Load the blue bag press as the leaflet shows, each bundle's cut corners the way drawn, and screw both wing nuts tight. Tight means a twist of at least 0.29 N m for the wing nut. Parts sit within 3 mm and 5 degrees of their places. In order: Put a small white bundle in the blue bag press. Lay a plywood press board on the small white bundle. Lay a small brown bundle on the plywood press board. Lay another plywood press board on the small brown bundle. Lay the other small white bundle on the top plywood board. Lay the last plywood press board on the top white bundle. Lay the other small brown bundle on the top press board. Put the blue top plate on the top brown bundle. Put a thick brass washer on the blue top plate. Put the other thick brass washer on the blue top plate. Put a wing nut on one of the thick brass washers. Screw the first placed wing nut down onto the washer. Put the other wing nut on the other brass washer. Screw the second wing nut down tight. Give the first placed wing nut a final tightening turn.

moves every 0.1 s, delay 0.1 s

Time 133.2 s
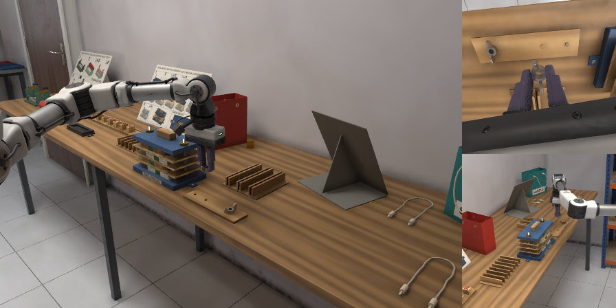C522 R478608500504600505417501556019e386562512

R472470539500487499500e470485503
R471474542500487500500e471488502
R469476543499487501500e473490501
R469476543498487500500e475490500
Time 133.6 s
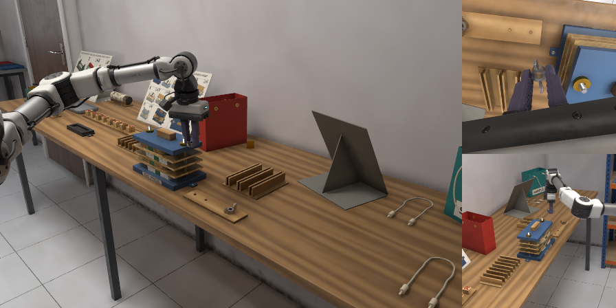C522 R465596517504600505408502539019e374556513

R469477543498487500500e477490499
R469478544499487501500
R470479543499486501500
R470482542499486500500
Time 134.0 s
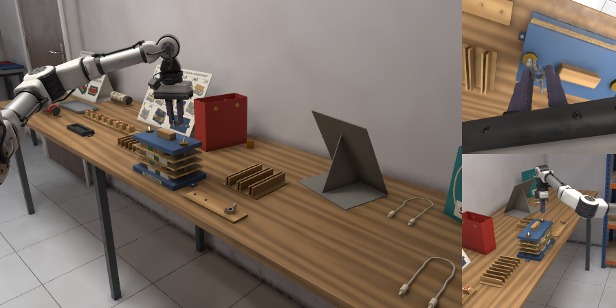C522 R452586536503600503402502520019e366553513

R472489539499487500500e488494498
R473498536499488501500e489495498
R476508532500488501500
R477515530500488501500
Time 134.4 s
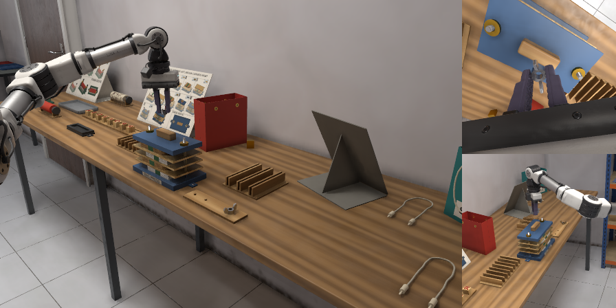C522 R440584551502600502400502501019e361551512

R478519529500488501500
R479519527500488500500
R481518524500489500500
R483515521500490500500e495505501
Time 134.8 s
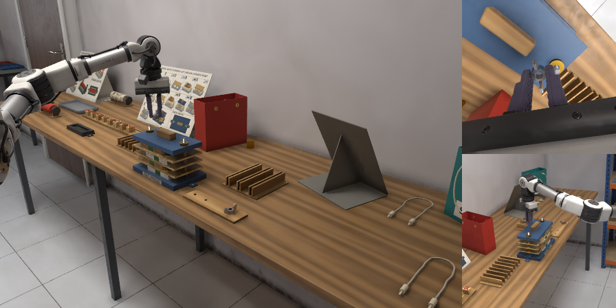C522 R431592563501600502401501484019e357556513

R488511516500493501500e498502500
R493507510500496501500
R497503504
hold
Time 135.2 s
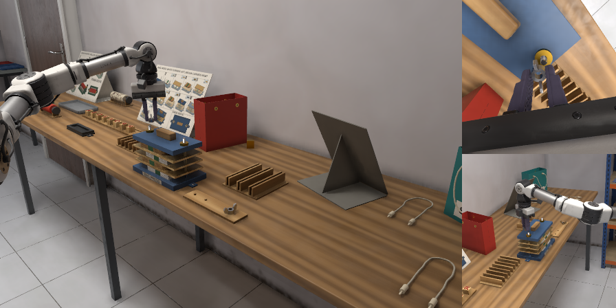C522 R427596568500600502403500477019e357557513

hold
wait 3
R500500499
R498500497
R497500496
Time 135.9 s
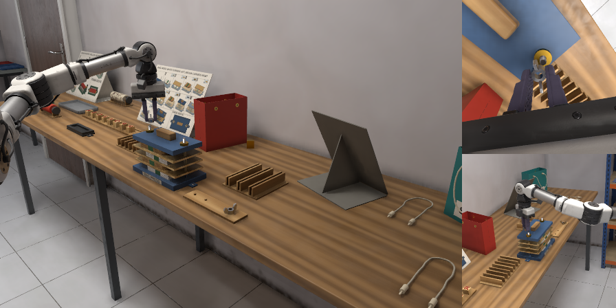C522 R427596567500600502403500477019e356557513

R497500496
R497501497
R498502497
R499503498
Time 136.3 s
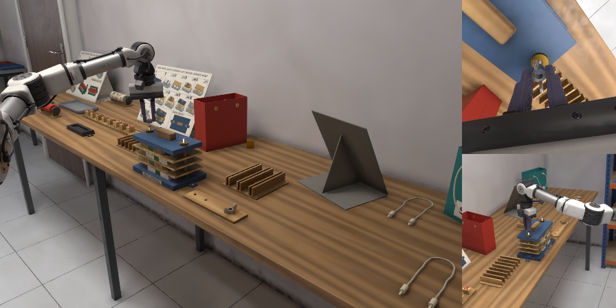C522 R426596566500600502403500477019e354558513

R500504499
R500505500
R500506500
R500506500
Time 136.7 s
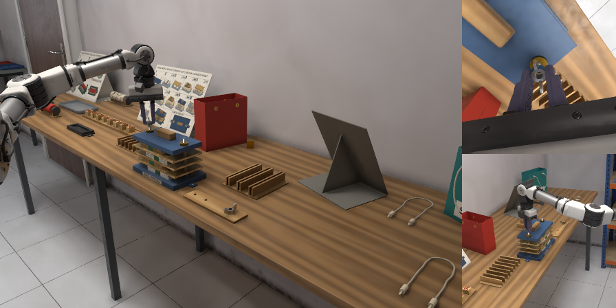C522 R426598566500600502403500477019e353559513

R500505500
R500505500
R500505500
R500505500
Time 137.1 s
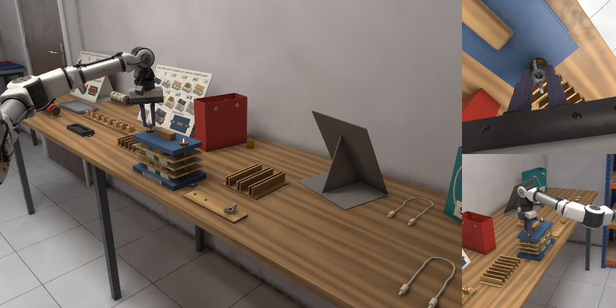C522 R426600566500600502403500477019e353560513

R500505500
R500500500
hold
hold
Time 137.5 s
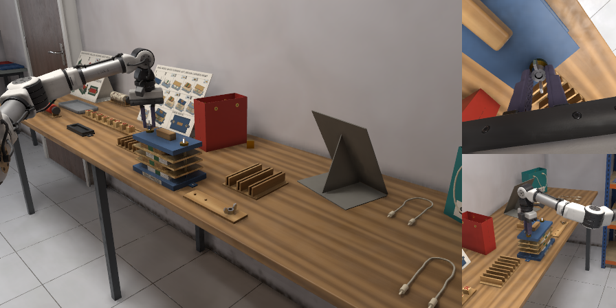C522 R426601566500600502403500477019e353560513

hold
hold
hold
R500500500500500500529
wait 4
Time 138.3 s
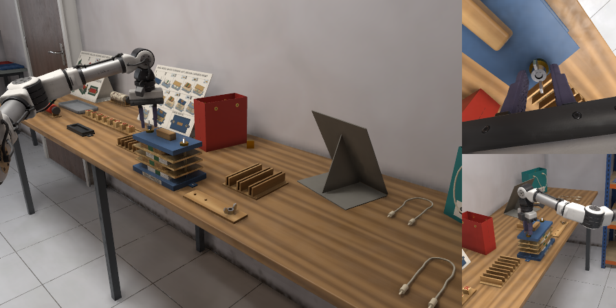C522 R426601566500600502403500477046e353560513

hold
R502499504
R509495518
R517492529
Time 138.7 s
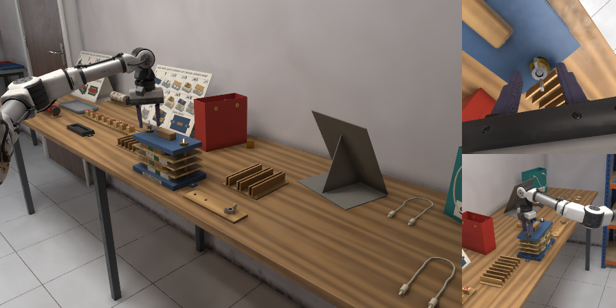C522 R427600569500600502403500477048e357560514

R521495521
R522499506
R522500494
R521500485e506498499
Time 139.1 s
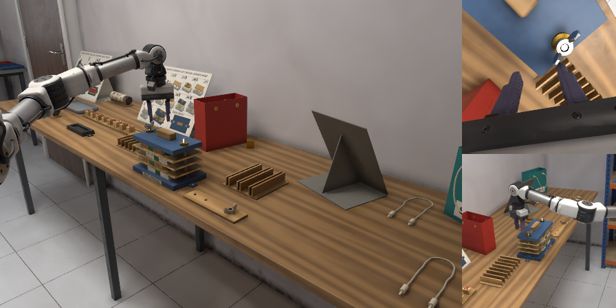C522 R436598573500600502403500477048e369559514

R514500477e494498500
R503499473e482499500
R492499475e474502500
R482500481e471500499
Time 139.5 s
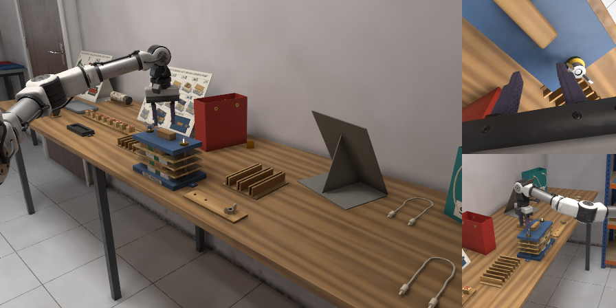C522 R438598563500600503403501477048e363559514

R475500491
R473500501
R476500511
R482501520
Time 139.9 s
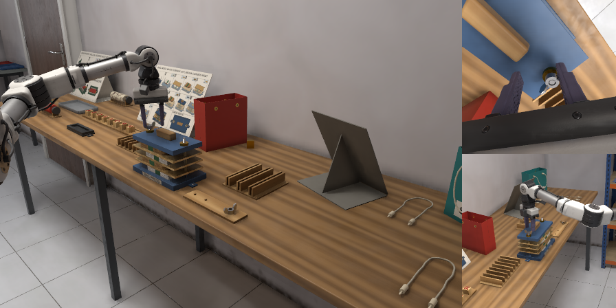C522 R428598563500600502403501477048e354560513

R493501526
R504501527
R516501521
R523501513
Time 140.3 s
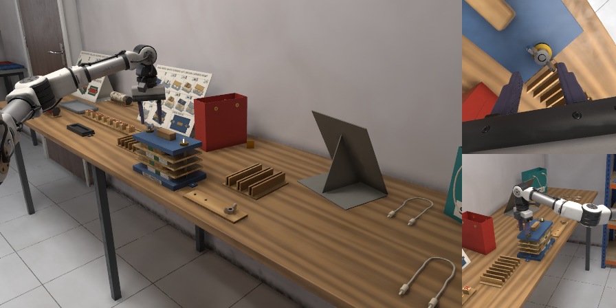C522 R429598573500600501403500477049e362560514

R527501503
R526501493e517497499
R520500482e502497499
R511499476e490500500
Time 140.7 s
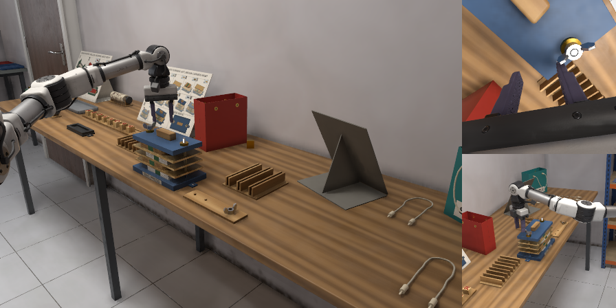C522 R439599571499600502403500477049e369559514

R500499474e479501500
R489499475e473502500
R479499484e471502499
R474500493e473501498
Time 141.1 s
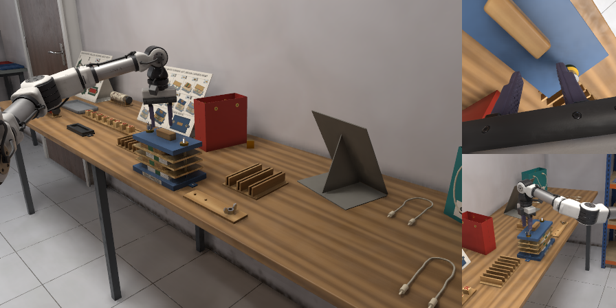C522 R435599561500600502403501477047e359560514

R474500505e479499497
R477500515
R485500523
R494501523
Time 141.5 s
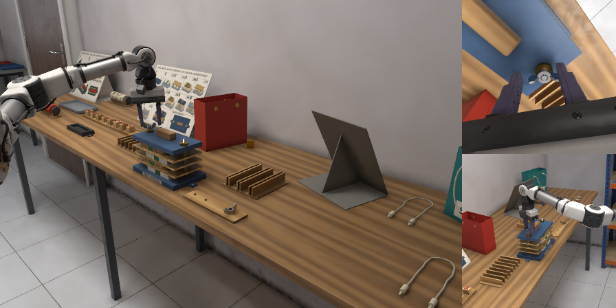C522 R427599566500600502403501477048e354560513

R503501511
R507500497
hold
R505500496500500499500
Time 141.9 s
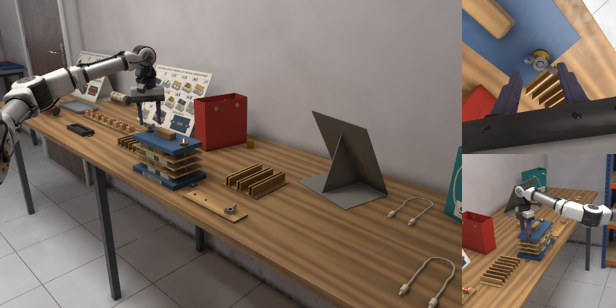C522 R427599568499600502403500477049e356560514

R505500498
hold
R506500501
R511500513
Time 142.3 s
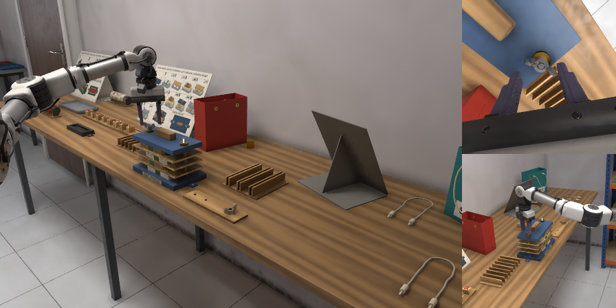C522 R427599568499600502403500476049e357560514

R517500521
R524500514
R527500501
R525500487e510498499
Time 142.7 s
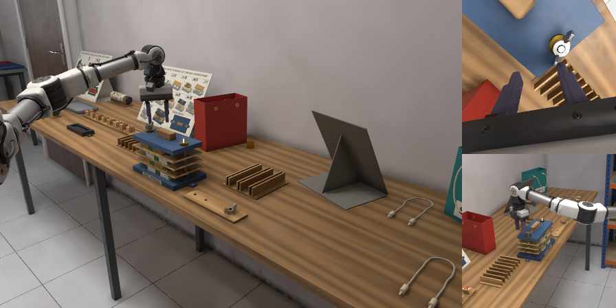C522 R436599573500600501403500477048e369560514

R517500478e497496500
R504499473
R493499473
R482499480
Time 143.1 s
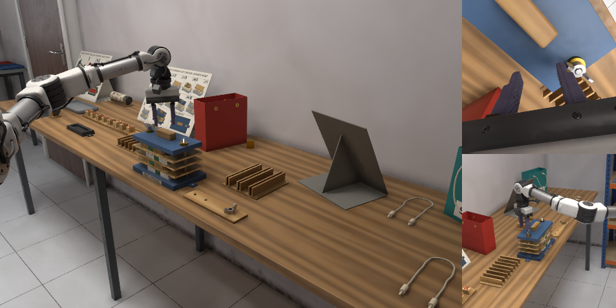C522 R438599563500600502403501477048e363559514

R474499489
R472499502
R475500513
R483500523e501496500
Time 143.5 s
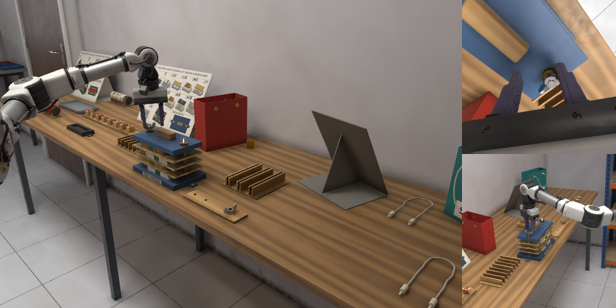C522 R428599563501600502403501477048e353561513

R494501528
R507500527
R518501521
R527501510
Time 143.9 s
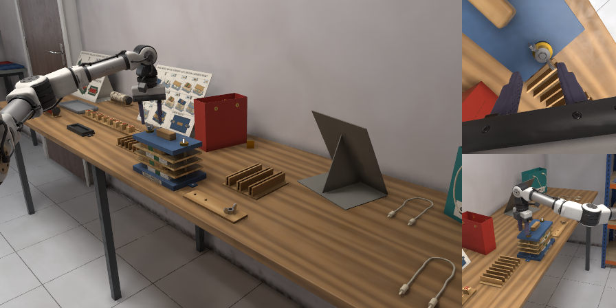C522 R429599573500600501403501476049e362560514

R530501499
R526500487
R518500478
R505499473e483499500
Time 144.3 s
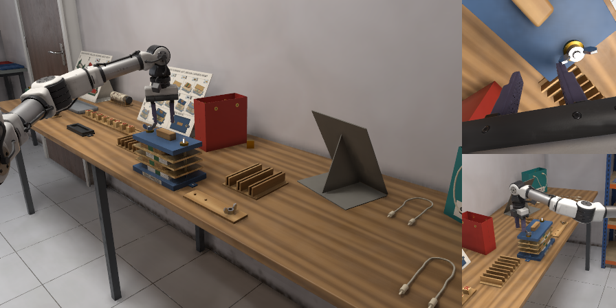C522 R439599569500600502403500477048e369560514

R495499473e474498499
R483499479e471498499
R475499488
R472499501
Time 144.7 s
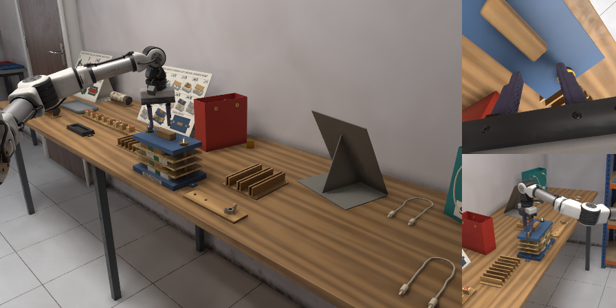C522 R434599561501600502403501477047e357560514

R474500511
R482500521
R492501524
R501501513
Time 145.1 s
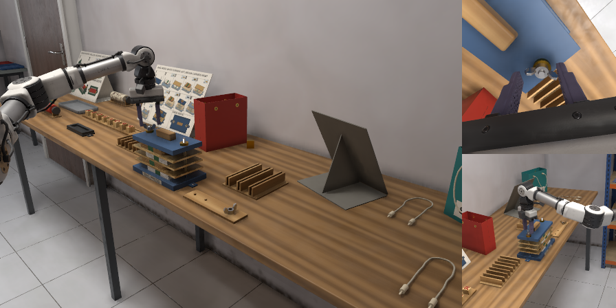C522 R426599568501600502403501476048e355560513

R507499498
R507496494
R505492497
R504487499
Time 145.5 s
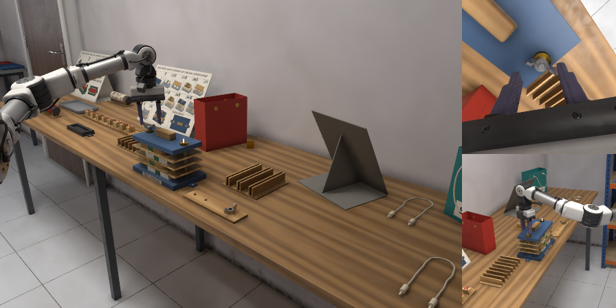C522 R427597567500600502403500476048e356560514

R503484500
R501489500e501492498
hold
hold
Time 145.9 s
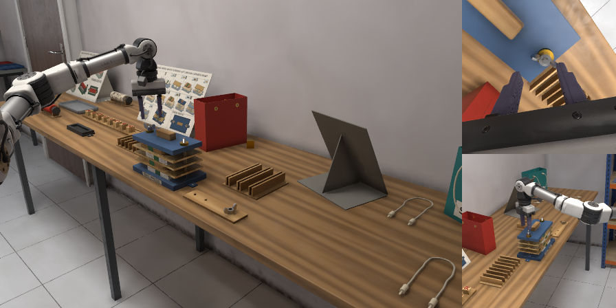C522 R428593567500600502403501477048e357557513

hold
R501497498500501500500
R503494495500502500485
R510490488500504500500
R517489479500507500500
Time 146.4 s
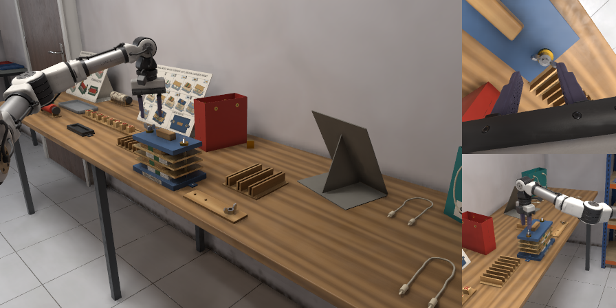C522 R430590565501600502402501480048e358556513

R525490468500512500500e504488497
R531492460500515500500e507482496
R534493455500516500500e511485497
R536497454500516500500
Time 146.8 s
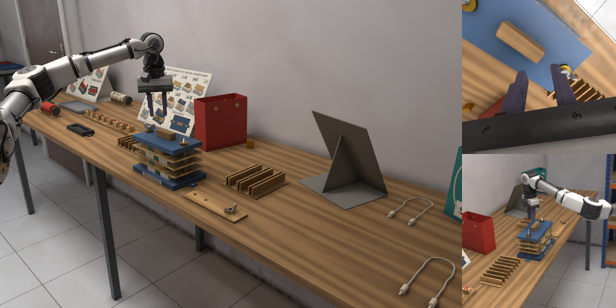C522 R440587551501600502400501497033e361550512

R535504455500516500500
R534510455500517500500
R533517457499517500500e520505501
R533523458499516500500
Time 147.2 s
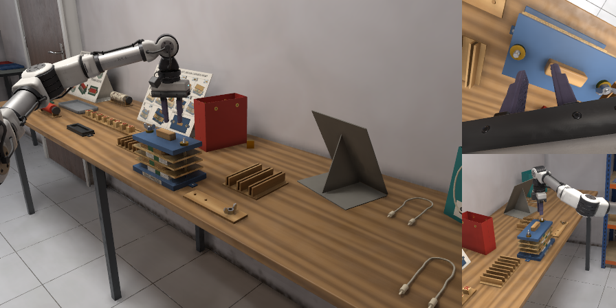C522 R456590532501600502402500521033e369552512

R533525458500516500500
R533527457500516500500
R532527458500516500500e528513499
R532526458500516500500e530512497
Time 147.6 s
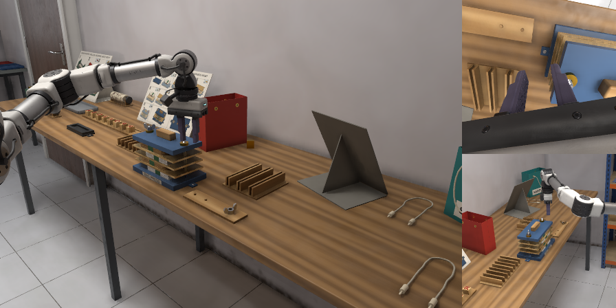C522 R470601514501600502410500544033e381557513

R532526458500515500500e533512495
R532527458499514500500e534512493
R532527459499514500500e535512491
R531525460500513500500e536513489
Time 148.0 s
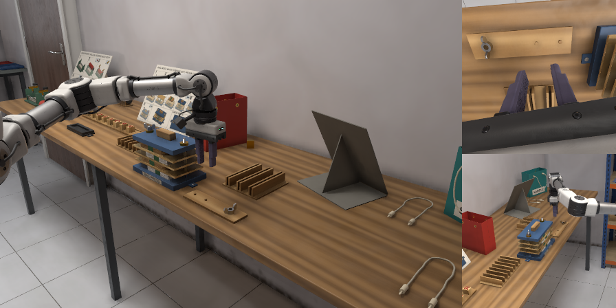C522 R483612496500600501422500563033e396562510

R529523463500512500500e533512488
R525520468500510499500e527510489
R517515477500507499500
R511509485500504500500
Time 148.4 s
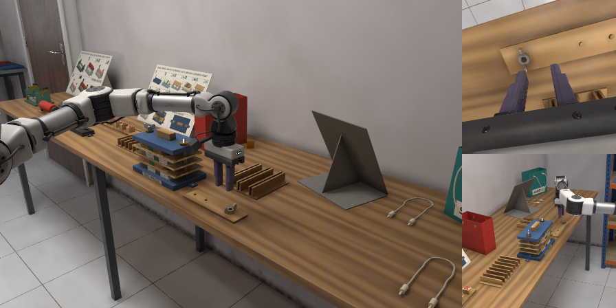C522 R495622481500600501434500575033e408567505

R505504494500502500500
R502501498
hold
hold
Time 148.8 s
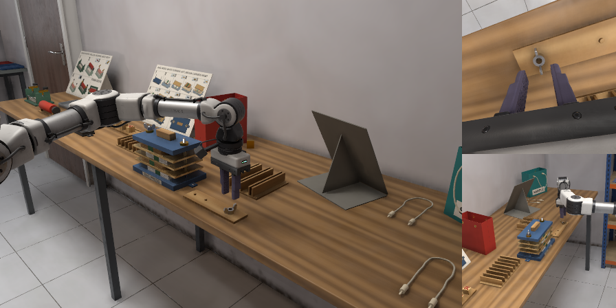C522 R497623478501600501436499577033e410568504

R500505501499499500500
R500510501499498500500
R500516501499498500500
R500520500499499500500
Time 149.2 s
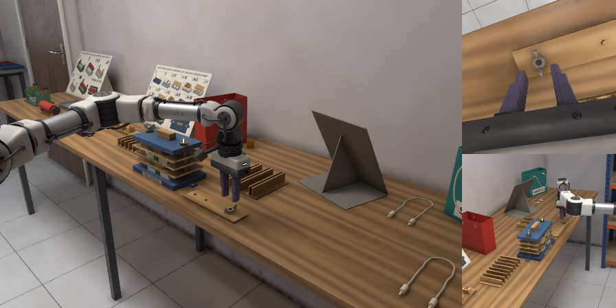C522 R497627479500600500434500575033e410570504

R500520500
R500517500
R500513500
R500509500e501501500
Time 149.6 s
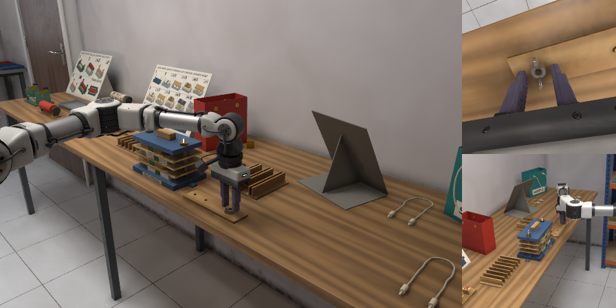C522 R497635479500600499434501575033e410575505

hold
R500501500
hold
R500500500500500500467
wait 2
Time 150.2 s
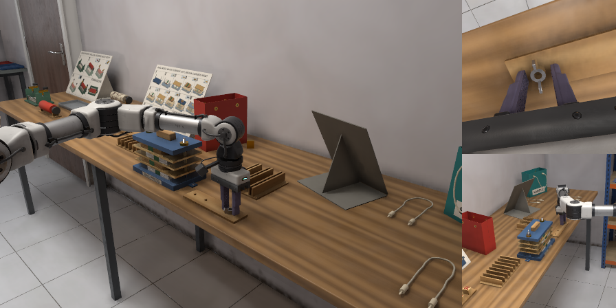C522 R497636479501600499434501575033e410574505

hold
hold
hold
hold
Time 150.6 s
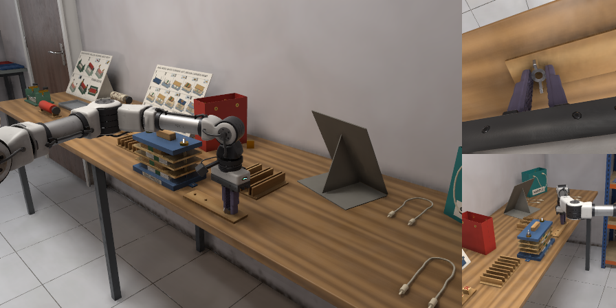C522 R497636479500600499434501575019e410574505

hold
R500496500
R500490501
R499481503
R497472506
R494465514499499500500e493482503
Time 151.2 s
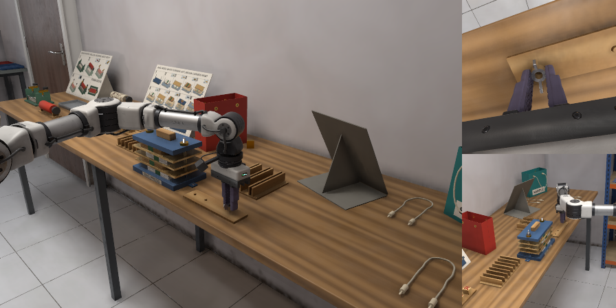C522 R497628480501600500434501575019e409571505

R490461521499498500500e487479505
R485459530499496501500e483479506
R482459536499494501500e478481507
R479463540500491501500e476483507
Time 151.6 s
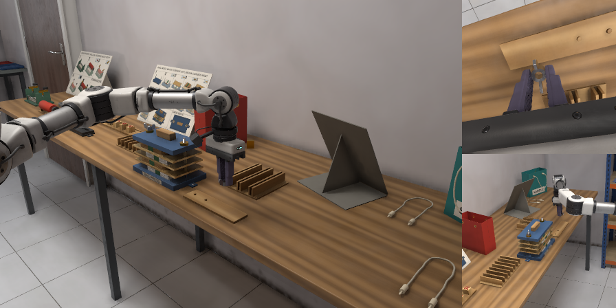C522 R492613490500600498431501572019e401562508

R477467542502487501500e476482506
R475470544504484501500e476481505
R473472545505482502500e476481503
R472474544504481502500e478483502
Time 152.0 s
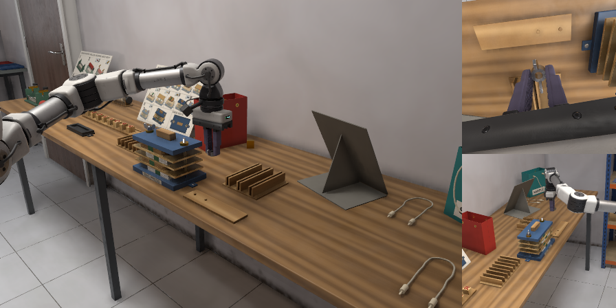C522 R482599508499600502418499557019e391555510

R473477543504482501500e479486502
R474485539502483500500e480492503
R476495533500484499500e480498504
R479506526498487498500e479505505
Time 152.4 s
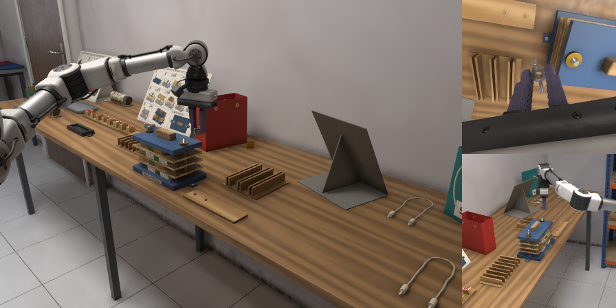C522 R470591525498600505406496533019e382551511

R482512519497490497500e479507505
R487512511498493498500e484508504
R492508506499496499500
R498504503499498499500
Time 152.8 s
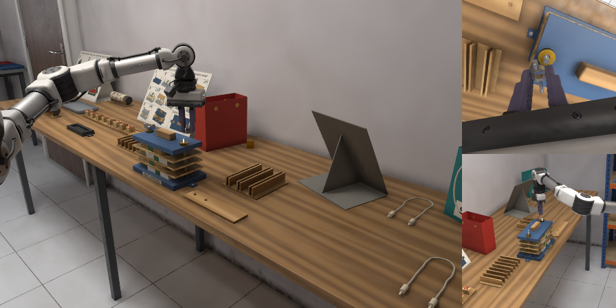C522 R463595532501600502402500520019e375554513

hold
R500500500
hold
hold
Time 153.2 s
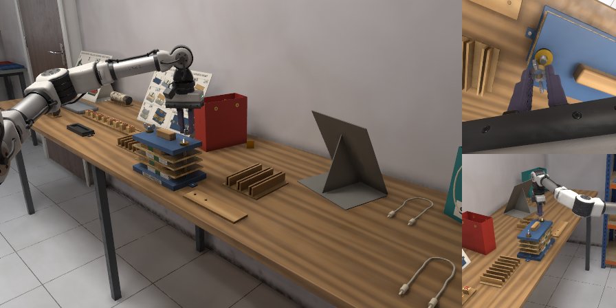C522 R463596533501600501402501519019e375555513

R498500499
R496500498
R495500497
R496501497
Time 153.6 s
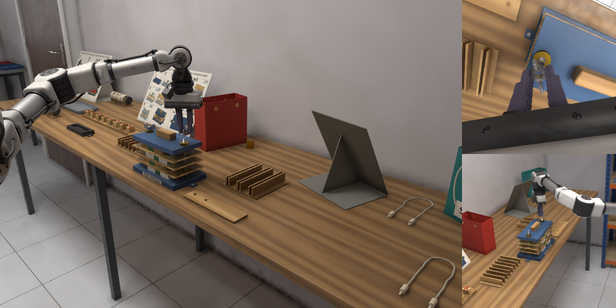C522 R461596532501600501402501518019e373555513

R497502498
R498502498
R498503499
R499504500
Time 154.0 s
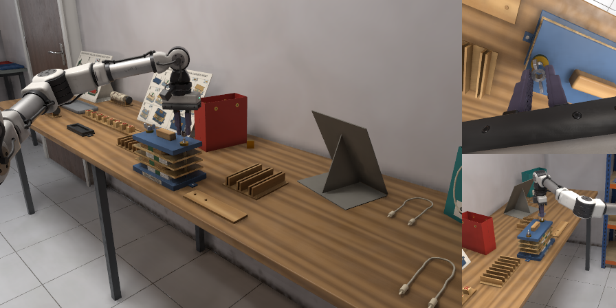C522 R460597531501600501402501519019e372555513

R500505500
R500506500
R500506500
R500505501
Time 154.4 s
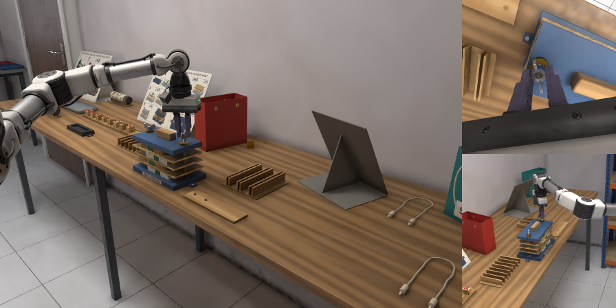C522 R460599531501600501402501519019e372557513

R500505500
R500505500
R500505500
R500505500
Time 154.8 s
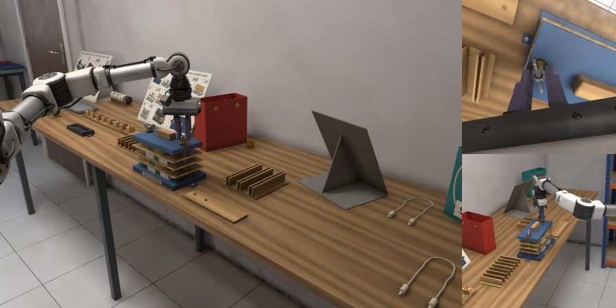C522 R460601531501600501402501519019e372558514

R500500500
hold
hold
hold
hold
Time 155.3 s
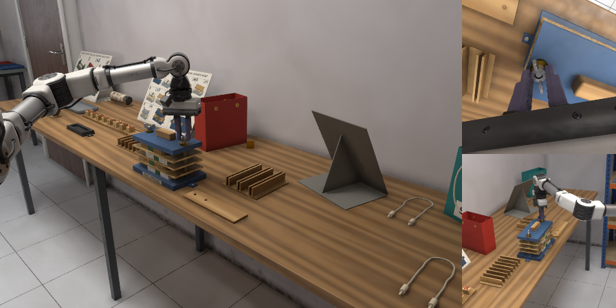C522 R460601531501600501402501519019e372558514

hold
R499500500500500500529
hold
hold
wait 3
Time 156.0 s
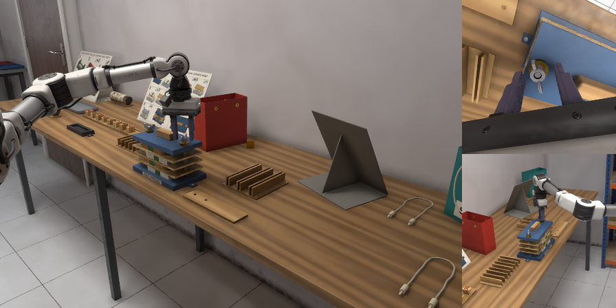C522 R460601531501600501402501519048e371558514

R506498504
R519494515
R528492519
R527496509
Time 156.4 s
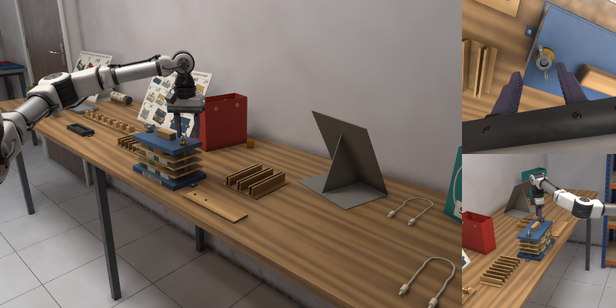C522 R467599536501600501402501519048e380557513

R521499495
R517500483e512497497
R511500476e504497499
R501499473e494497501
